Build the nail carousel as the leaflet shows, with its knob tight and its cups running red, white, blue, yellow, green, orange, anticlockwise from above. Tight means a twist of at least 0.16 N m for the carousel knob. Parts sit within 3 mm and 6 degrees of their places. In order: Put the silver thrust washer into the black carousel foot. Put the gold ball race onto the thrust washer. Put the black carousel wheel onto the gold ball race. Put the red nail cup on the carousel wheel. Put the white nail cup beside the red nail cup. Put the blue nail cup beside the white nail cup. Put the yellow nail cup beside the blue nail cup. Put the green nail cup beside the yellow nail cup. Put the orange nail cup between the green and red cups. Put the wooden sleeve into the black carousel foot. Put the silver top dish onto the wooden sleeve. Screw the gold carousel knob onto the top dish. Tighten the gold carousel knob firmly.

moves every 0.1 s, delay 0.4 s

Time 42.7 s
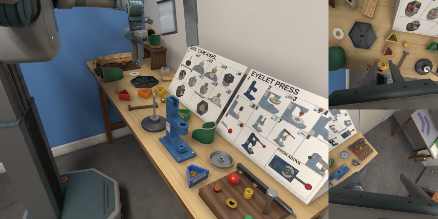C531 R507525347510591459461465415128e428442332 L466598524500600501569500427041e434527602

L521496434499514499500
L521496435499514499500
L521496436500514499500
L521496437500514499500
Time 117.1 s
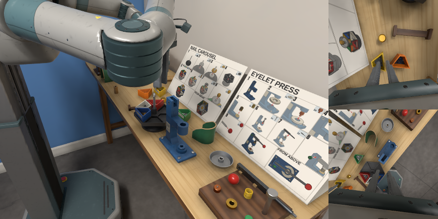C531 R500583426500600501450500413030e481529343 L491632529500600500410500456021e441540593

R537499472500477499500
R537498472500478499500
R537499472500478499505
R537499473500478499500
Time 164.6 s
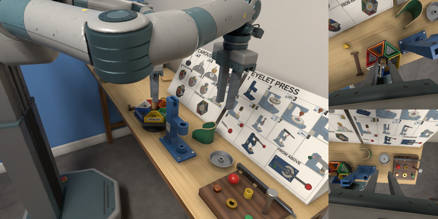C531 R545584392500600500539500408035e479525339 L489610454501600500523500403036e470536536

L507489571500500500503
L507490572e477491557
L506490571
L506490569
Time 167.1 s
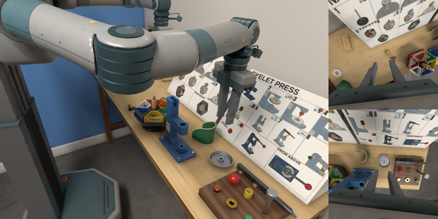C531 R548600394499600500539501408035e480531341 L497591515501600500523500403045e450522586

R500540502
R499538502
R498536501500499499500
R499528501
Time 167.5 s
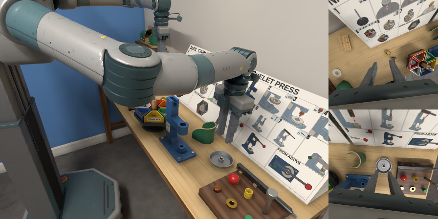C531 R551619394499600500539501408035e481540345 L497591515501600500523500403045e450522586

R499519501
R499510501
hold
hold
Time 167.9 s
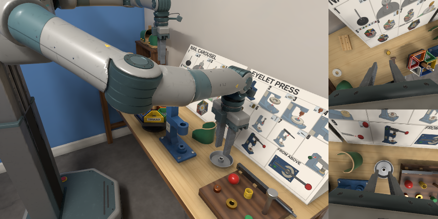C531 R551632395499600500540500408035e481546348 L497591515501600500523500403045e450522586

hold
R499501500500500500497
R499505500
R500508500
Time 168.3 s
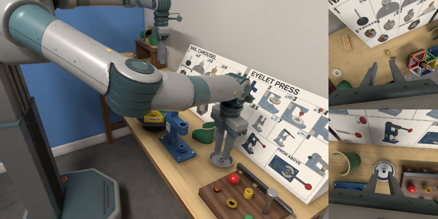C531 R551637395500600500540500408035e481548350 L497591515501600500523500403045e450522586

R500510500
R500511500
R499510500
R499509500
R499507500
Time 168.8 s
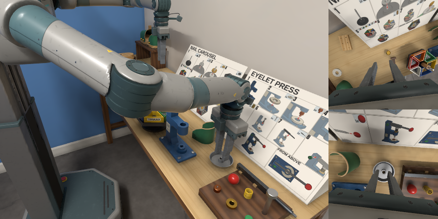C531 R552639395500600500540501408032e481549350 L497591515501600500523500403045e450522586

hold
R498502501
hold
R498499501500500500468
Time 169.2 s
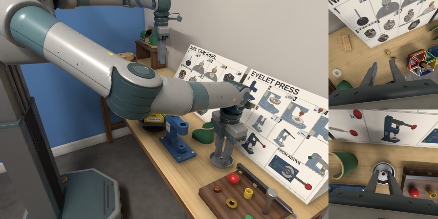C531 R552643394500600500540501408032e481551351 L497591515501600500523500403045e450522586

hold
hold
hold
hold
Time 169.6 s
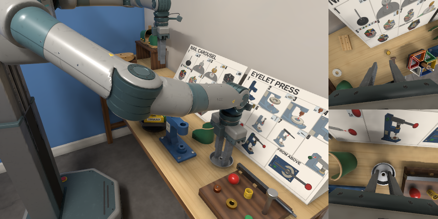C531 R552644395500600500540500408030e481552352 L497591515501600500523500403045e450522586

hold
R499494500
R499488500
R499478500
R499467501e503483496
R498454503
R496445508
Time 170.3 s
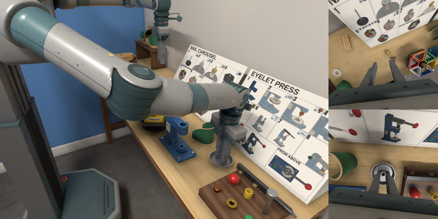C531 R552643394500600500540501408019e481551351 L497591515501600500523500403045e450522586

R491445521
R487449534
R483458546
R480465554e515489521
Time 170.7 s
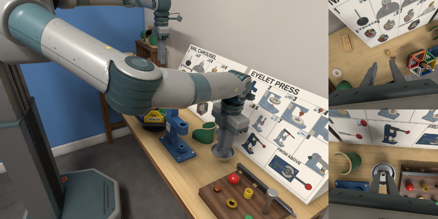C531 R552632395500600500540500408019e481547349 L497591515501600500523500403045e450521586

R478470558
R478470559500500500500
R477471558
R475471557
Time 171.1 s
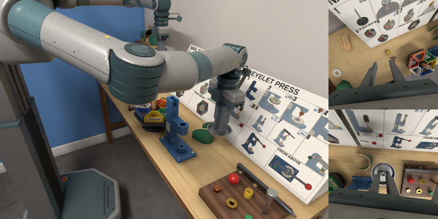C531 R547614409500600500540500408019e484540350 L497591515501600500523500403045e450521586

R469474555
R463477553e513494529
R456481548
R449486543
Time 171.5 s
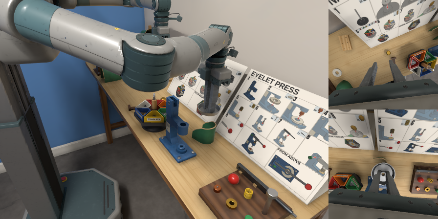C531 R540605429500600500540500408019e489537359 L497591516501600500523500403045e450521586

R444490537
R440493531
R437496523500500501500
R436498515
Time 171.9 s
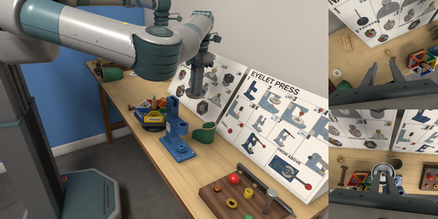C531 R529599444501600500540500408019e492536365 L497591516501600500523500403045e450521586

R440500505e500506502
R446501498
R458504495
R470508495
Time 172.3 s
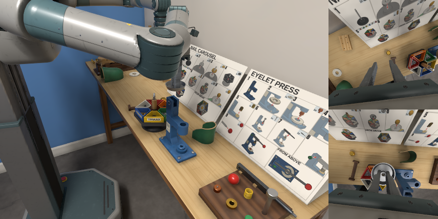C531 R509597455501600500540500408019e494537371 L497591516501600500523500403045e450521586

R483511496
R492511498
R497507499
hold
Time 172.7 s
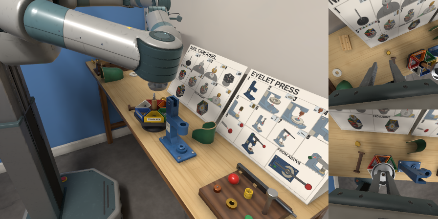C531 R492597455501600500540500408019e493539370 L496591516501600500523500403045e450522587

hold
hold
hold
hold
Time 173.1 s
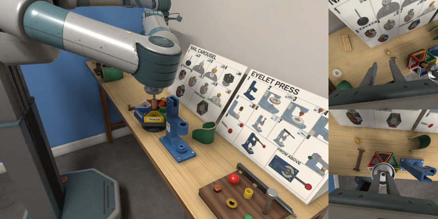C531 R489601454500600500540500408019e493542370 L497591516501600500523500403045e450522586

hold
R500499499
hold
hold
R499499500
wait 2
R498501500
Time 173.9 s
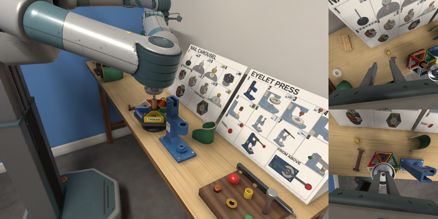C531 R489601454500600500540500408019e492542369 L497591516501600500523500403045e450522586

R498503500
R498506500
R499507500
R499507500
R499507500
R498507499
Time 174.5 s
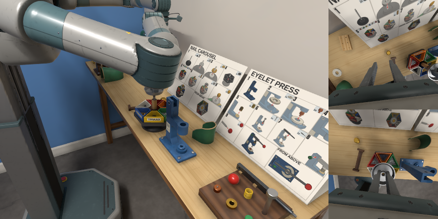C531 R489602454500600500540500408019e492542369 L497591516501600500523500403045e450522586

R498508499
R499508499
R499507500
R499507500
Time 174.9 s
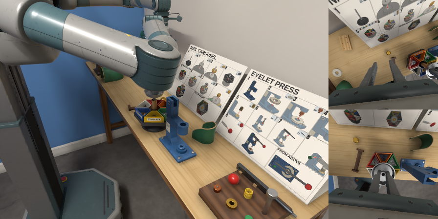C531 R489605454500600500540500408019e492544369 L497591516501600500523500403045e450522586

R499507500
R499507500
R499506500
hold
